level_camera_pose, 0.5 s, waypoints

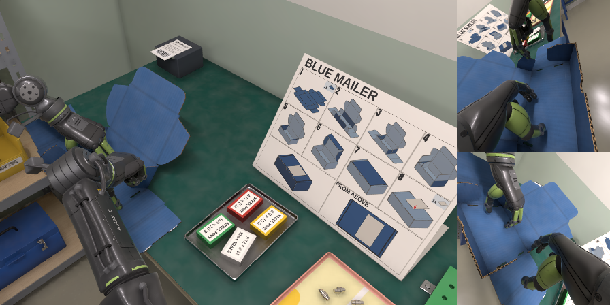R -226 632 550, 6 99 9, 23 -10 97, 63, tips 15 11 125, 24 91 126, 6 87 125, -10 40 65, -21 39 59. L -337 680 677, 0 100 0, -98 0 21, 56, tips 15 -12 124, 24 -82 125, 7 -82 125, -9 -40 66, -21 -39 59. Base. Camera 1506, 0 69 73, 100 0 0
R444658387506599509523490597063t500500500i500500500m500500500r500500500l500500500 L416670419500600500402500521056t500500500i500500500m500500500r500500500l500500500 B500500500

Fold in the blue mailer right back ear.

R444657388507599509515490598061t500496500i500497499m500500501r500500501l500500501 L415671417501600500402501520056l501501499
